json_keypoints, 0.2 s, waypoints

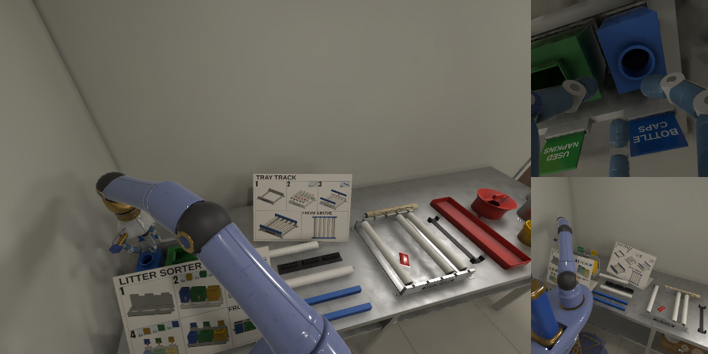R 528 406 216, 1 0 -100, 73 68 1, 42, tips 0 -29 146, 25 14 146, -25 14 146. Base. Camera 24 131 827, 77 -18 -61, -23 -97 0
{"arm": {"points": [526.8, 405.8, 336.1, 505.6, 385.0, 215.8, 550.4, 427.1, 216.4], "thumb": [0.0, -28.6, 146.2], "index": [25.3, 14.2, 146.0], "middle": [-25.0, 14.1, 146.1]}, "base": [0.0, 0.0, 0.000]}

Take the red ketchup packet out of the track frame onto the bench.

{"arm": {"points": [526.9, 396.8, 340.8, 505.6, 376.1, 220.6, 550.4, 417.9, 221.0], "thumb": [0.0, -28.7, 146.2], "index": [25.5, 14.2, 146.0], "middle": [-25.1, 14.1, 146.1]}, "base": [0.0, 0.1, 0.000]}
